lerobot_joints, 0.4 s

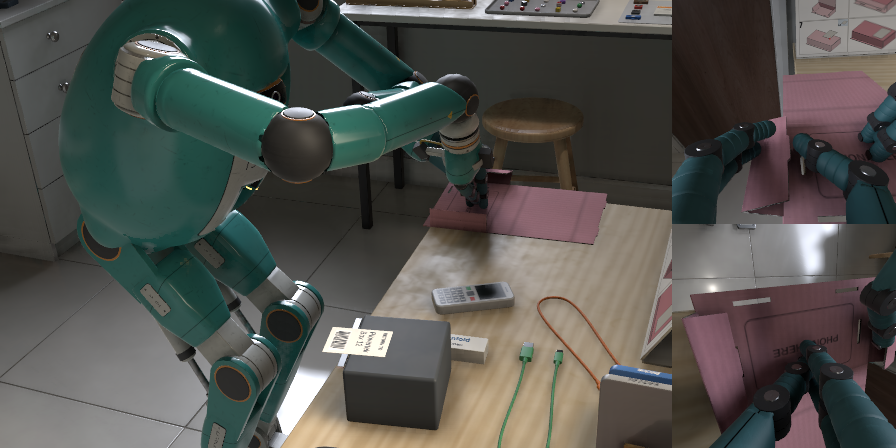R joints 106 50 -75 98 92 -65 -20, 514 3 17, 0 35 -94, 0 94 35, 0, tips 0 21 144, 12 23 158, -12 23 157. L joints 57 43 -57 137 156 100 -22, 495 121 33, 93 6 -37, 2 -99 -11, 22, tips 0 17 145, 12 -16 146, -12 -29 149. Torso joints 350. Base. Camera 915 -1310 725, -39 79 -47, 91 41 -8
{"right_j1.pos": 106.2, "right_j2.pos": 50.0, "right_j3.pos": -75.1, "right_j4.pos": 98.3, "right_j5.pos": 92.3, "right_j6.pos": -65.4, "right_j7.pos": -19.6, "right_grip.pos": 0, "right_thumb_x.pos": 0.0, "right_thumb_y.pos": 20.6, "right_thumb_z.pos": 143.9, "right_index_x.pos": 11.5, "right_index_y.pos": 23.5, "right_index_z.pos": 157.6, "right_middle_x.pos": -11.5, "right_middle_y.pos": 22.7, "right_middle_z.pos": 157.5, "left_j1.pos": 57.0, "left_j2.pos": 42.9, "left_j3.pos": -57.5, "left_j4.pos": 137.4, "left_j5.pos": 156.3, "left_j6.pos": 99.9, "left_j7.pos": -21.7, "left_grip.pos": 17, "left_thumb_x.pos": 0.0, "left_thumb_y.pos": 16.8, "left_thumb_z.pos": 144.9, "left_index_x.pos": 11.5, "left_index_y.pos": -15.5, "left_index_z.pos": 146.4, "left_middle_x.pos": -11.5, "left_middle_y.pos": -29.0, "left_middle_z.pos": 148.6, "t1.pos": 349.8, "forward.pos": 0.0, "left.pos": 0.0, "turn_left.pos": 0.0}

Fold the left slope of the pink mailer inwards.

{"right_j1.pos": 106.0, "right_j2.pos": 49.5, "right_j3.pos": -75.7, "right_j4.pos": 97.7, "right_j5.pos": 92.1, "right_j6.pos": -65.6, "right_j7.pos": -19.7, "right_grip.pos": 0, "right_thumb_x.pos": 0.0, "right_thumb_y.pos": 34.5, "right_thumb_z.pos": 134.3, "right_index_x.pos": 11.5, "right_index_y.pos": 14.4, "right_index_z.pos": 156.4, "right_middle_x.pos": -11.5, "right_middle_y.pos": 9.8, "right_middle_z.pos": 155.5, "left_j1.pos": 55.8, "left_j2.pos": 41.6, "left_j3.pos": -56.5, "left_j4.pos": 136.5, "left_j5.pos": 155.2, "left_j6.pos": 99.0, "left_j7.pos": -22.9, "left_grip.pos": 0, "left_thumb_x.pos": 0.0, "left_thumb_y.pos": 6.8, "left_thumb_z.pos": 140.9, "left_index_x.pos": 11.5, "left_index_y.pos": -7.5, "left_index_z.pos": 143.4, "left_middle_x.pos": -11.5, "left_middle_y.pos": -10.0, "left_middle_z.pos": 143.6, "t1.pos": 349.9, "forward.pos": 0.0, "left.pos": -0.1, "turn_left.pos": 0.0}
